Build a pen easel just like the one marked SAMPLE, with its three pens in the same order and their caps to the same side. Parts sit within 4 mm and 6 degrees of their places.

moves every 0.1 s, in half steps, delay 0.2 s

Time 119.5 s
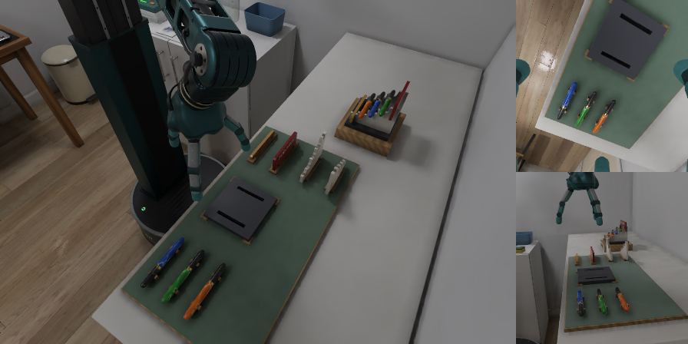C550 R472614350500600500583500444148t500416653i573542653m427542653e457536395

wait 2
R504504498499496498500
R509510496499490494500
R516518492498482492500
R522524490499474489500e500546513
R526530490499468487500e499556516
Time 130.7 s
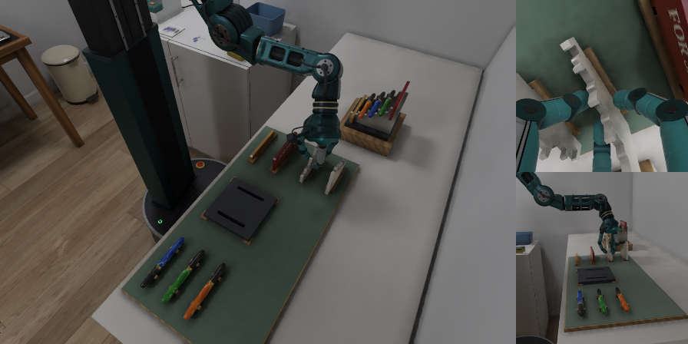C550 R537661393500600500502500600025t500480653i518510653m482511652e480594441

Rt500505500i495497500m504497500
Rt500505500i495497500m504497500
Rt500501500i499500500m505497500
Rm505497500
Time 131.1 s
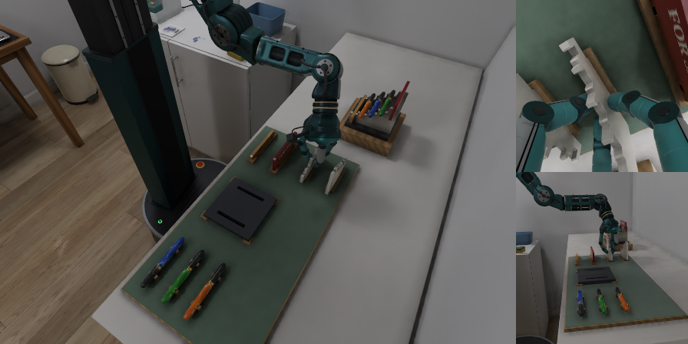C550 R537661393500600500502500600014t500486653i513508653m486508653e480594441

Rm505497500
Rm506497499
Rm507496499
Rt500508496i488493494m511494493
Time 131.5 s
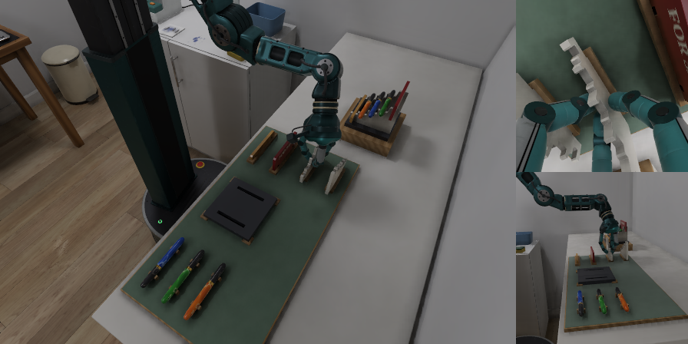C550 R537661393500600500502500600011t500486653i514508654m490506654e480594441

Rt500516491i478487486m520489485
Rt500520488i471483479m526485478
Rm524486480
hold
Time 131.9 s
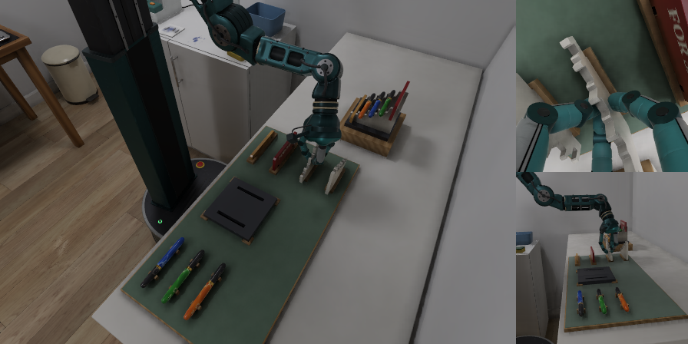C550 R537661393500600500502500600003t500492650i514508653m494503652e480594441

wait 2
R499494498
R497490499
R497484499
R498480501
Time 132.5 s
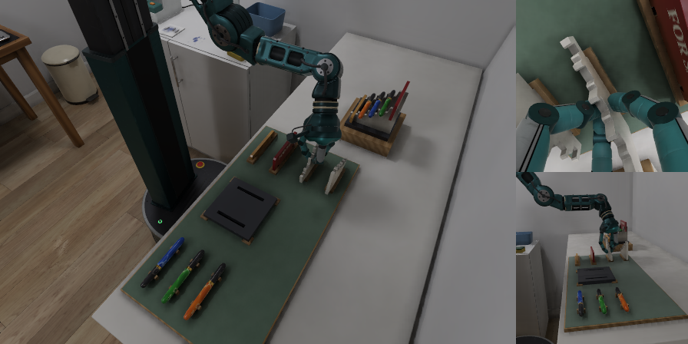C550 R537660392500600500502500600002t500493649i513508653m494503652e480594441

R499476498
R497472499
R496472495
R493474494
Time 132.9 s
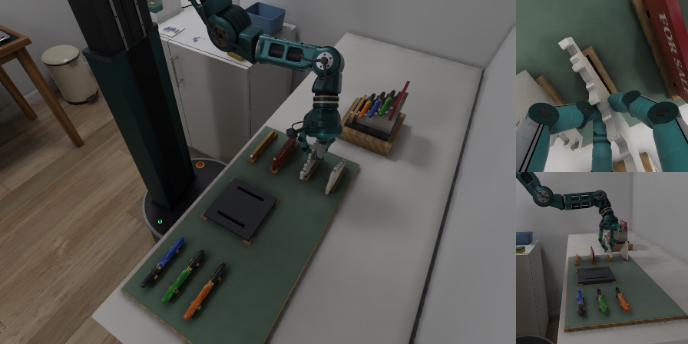C550 R536656392500600500502500600002t500494649i513508653m494503652e479594441

R494478492
R495482494
R496486495
R496490497
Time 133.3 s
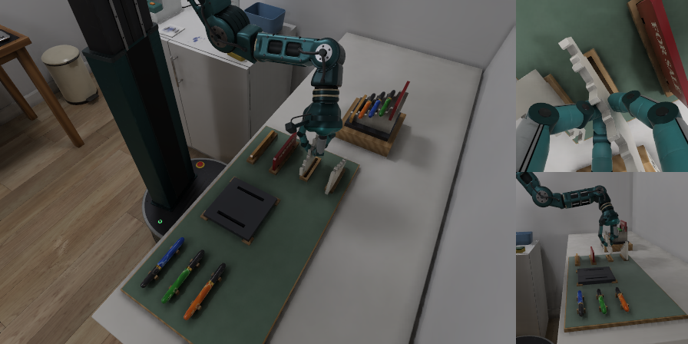C550 R535651391500600500502500600002t500494649i513508653m494503652e478595441

hold
R499498498
hold
hold
R493496494
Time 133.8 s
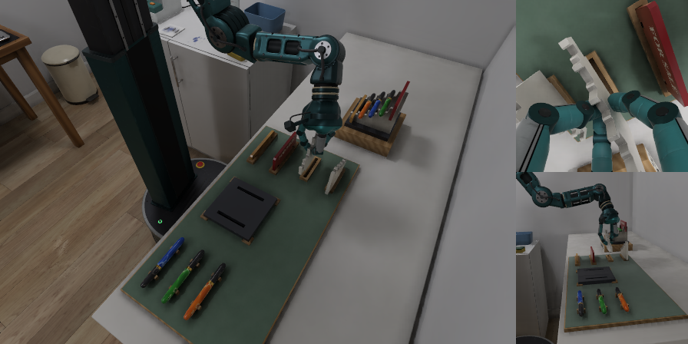C550 R534649390500600500502500600002t500494649i513508653m494503652e478595441

R484492485500502500500
R474486477500506500500
R468480469502508499500
R460476461502510499500
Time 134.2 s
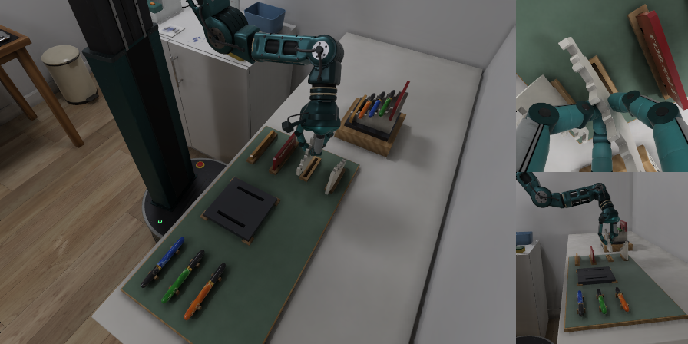C550 R532648388500600500503500600002t500494649i513508653m494503652e477595440

R455474457500512500500
R452474454501514502500
R452476454503516501500
R454478453502518499500
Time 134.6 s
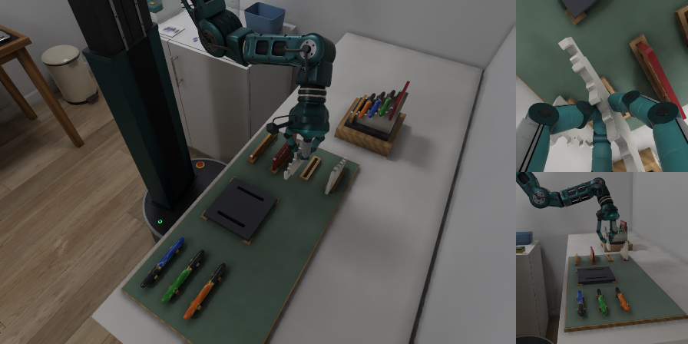C550 R524643380501600501511499599002t500494649i513508653m494503652e474596437

R454482453500520500500
R452486454500526500500
R449490458503530501500
R450492459503532501500
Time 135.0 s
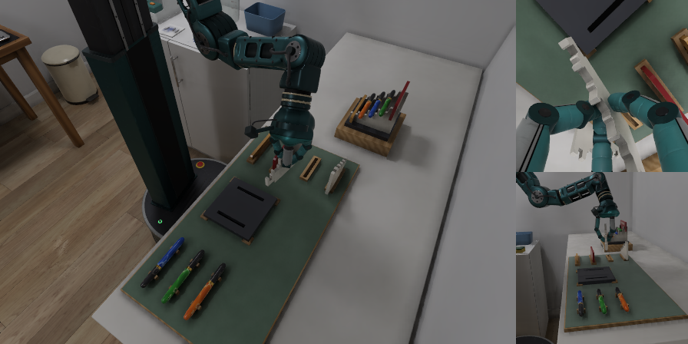C550 R514639370501600502524498597002t500494649i513508653m494503652e471595432

R454492462501532502500
R458492462501534502500
R460494466503534501500
R463494469501534502500
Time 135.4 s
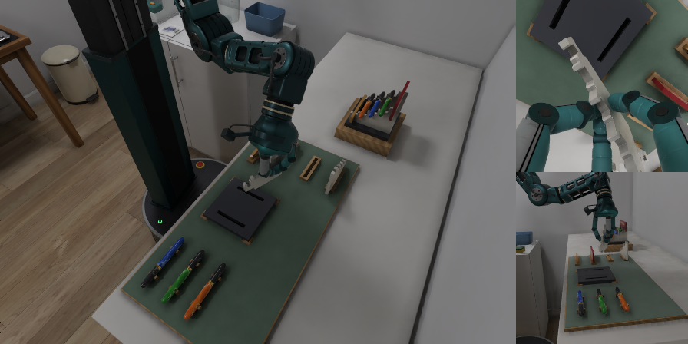C550 R504638362501600503546496589002t500494649i513508653m494503652e470593426

R465494472501534502500
R468494475501534502500
R471494476501534502500
R473492480501534502500
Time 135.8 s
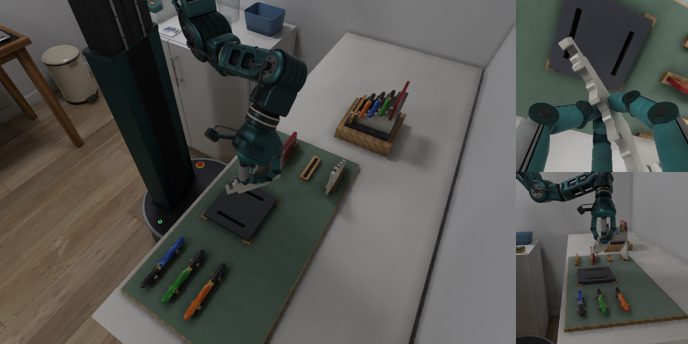C550 R496636356502600504567496574002t500494649i513508653m494503652e469589420

R475492481503534501500
R477494480503534501500
R478496482503534501500
R480496485501534502500
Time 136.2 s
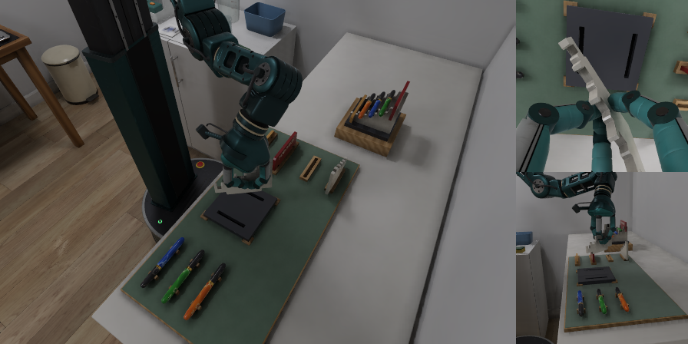C550 R491635351502600505583496556002t500494649i513508653m494503652e469585414

R481496487501534502500t500514492
R481498489501534502500
R483498488503534501500
R484498490503534501500t500514491
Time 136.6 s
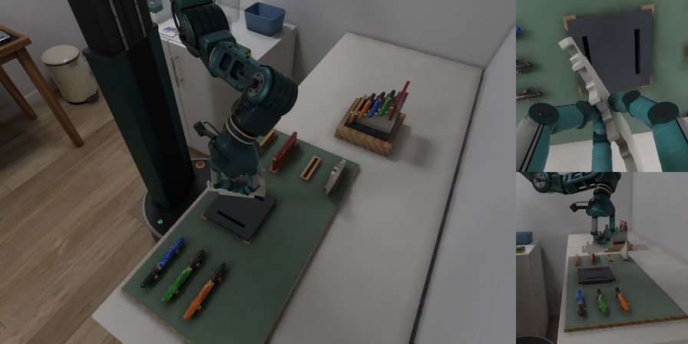C550 R487635348502600505594496533002t500494649i513508653m494503652e469580409

R485498492502534504500
R489498494502530504500
R492498497501524502500
R495500498500518500500
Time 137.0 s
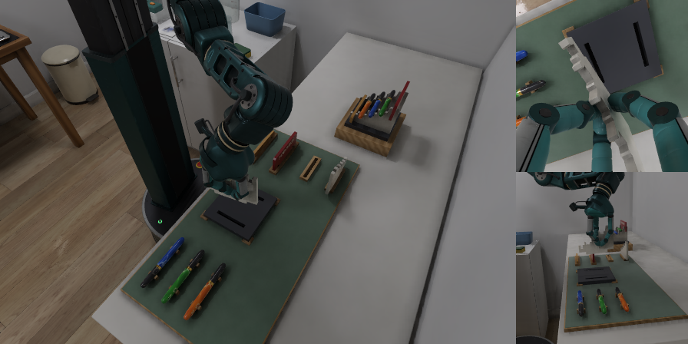C550 R483635346502600506600497509002t500494649i513508653m494503652e469574403

R496500500500514500500
hold
hold
hold
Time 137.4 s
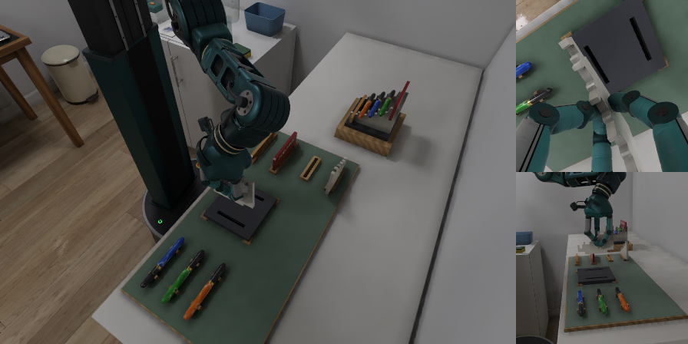C550 R482635346503600506600498497002t500494649i513508653m494503652e469570400

R500504500
R500516500e501512497
R500532500e501528497
R500546500e501538497
R502546499e501538497
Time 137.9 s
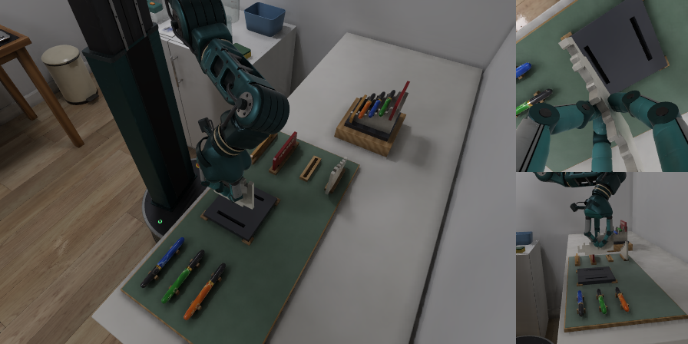C550 R482636346503600506600498497002t500494649i513508653m494503652e469571400

R500544500e501538497
R500538500e499538498
R500536500e499538498
R500536500e499540498
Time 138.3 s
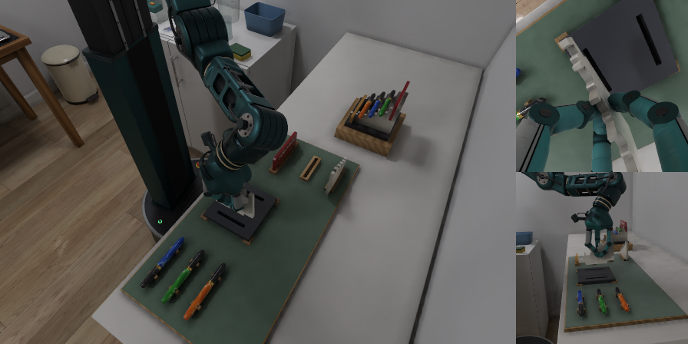C550 R482646345503600506600498497002t500494649i513508653m494503652e469579400

R500536500e500540500
R500526500e498542501
R500512500e500528500
hold
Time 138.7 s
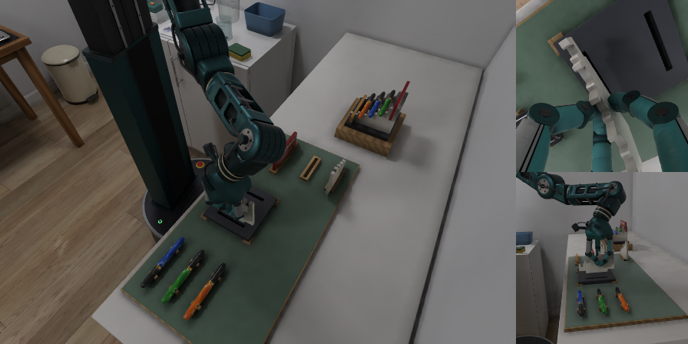C550 R482653345503600506600498497002t500494649i513508653m494503652e469587400

hold
hold
hold
R500502500
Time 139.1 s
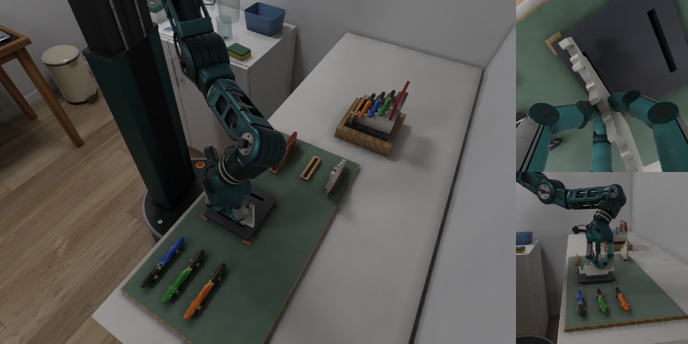C550 R482655345503600506600498497002t500494649i513508653m494503652e469590400

R501504502
R499506503
R498508501502500499500
R497508499
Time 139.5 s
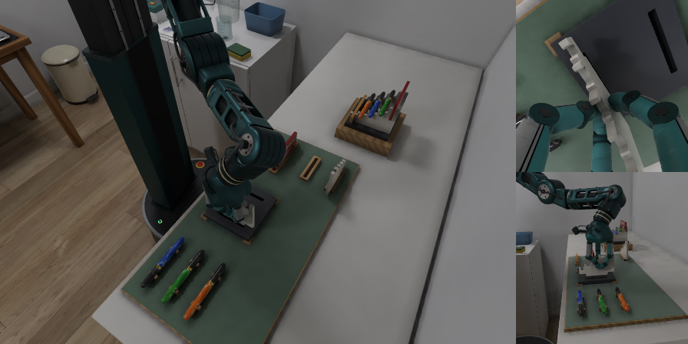C550 R482656346503600506600498497002t500494649i513508653m494503652e469590400

R497506499
R498506501500502500500
R498504501
hold
